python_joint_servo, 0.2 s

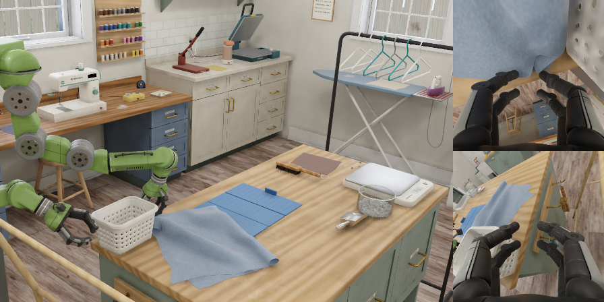R joints -51 -45 80 60 -4 -45 155, 444 181 1036, 66 53 -53, 28 -83 -48, 28, tips 19 -22 146, 18 22 147, -18 22 147, -18 -22 147. L joints 51 5 55 32 41 -136 70, 318 552 933, -28 -9 -96, -29 -94 18, 33, tips 18 25 147, 18 -24 147, -18 -23 147, -18 23 147. Torso joints 831. Camera 1706 -711 1924, -58 73 -36, 77 64 5
right.servo_j([-0.885, -0.788, 1.394, 1.051, -0.069, -0.785, 2.707])
right.gripper.move(0.028)
right.move_thumb(0.019, -0.022, 0.146)
right.move_index(0.018, 0.022, 0.147)
right.move_middle(-0.018, 0.022, 0.147)
right.move_ring(-0.018, -0.022, 0.147)
left.servo_j([0.885, 0.089, 0.964, 0.559, 0.721, -2.369, 1.224])
left.gripper.move(0.033)
left.move_thumb(0.018, 0.025, 0.147)
left.move_index(0.018, -0.024, 0.147)
left.move_middle(-0.018, -0.023, 0.147)
left.move_ring(-0.018, 0.023, 0.147)
torso.move(0.831)

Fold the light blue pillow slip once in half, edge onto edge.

left.gripper.move(0.035)
left.move_thumb(0.018, 0.026, 0.147)
left.move_index(0.018, -0.026, 0.146)
left.move_middle(-0.018, -0.026, 0.147)
left.move_ring(-0.018, 0.026, 0.147)
